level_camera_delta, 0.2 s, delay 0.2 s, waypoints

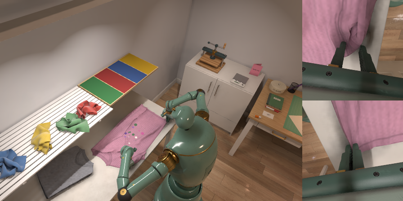R 268 1500 1261, 0 100 0, -81 0 58, 4. L -64 1504 793, 0 100 0, 63 0 -77, 30. Base. Camera 2302, 5 70 71, 100 -8 0

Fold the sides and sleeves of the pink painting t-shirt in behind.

R500500500499500499498 L494501508500499500480 B500500500
